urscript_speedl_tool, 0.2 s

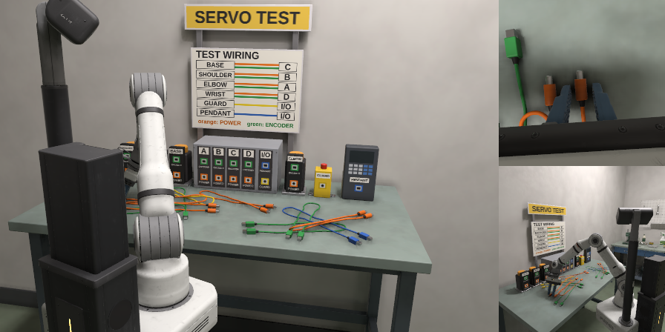R -456 541 1465, -44 90 -2, -5 0 100, 28. Base. Camera 557, 1 27 96, 100 -2 0

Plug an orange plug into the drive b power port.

speedl(in_tool([-0.002, 0.001, 0.000, 0.00, 0.00, 0.00]), a=5)
rq_move(252)
set_base([0.000, 0.000, 0.00])
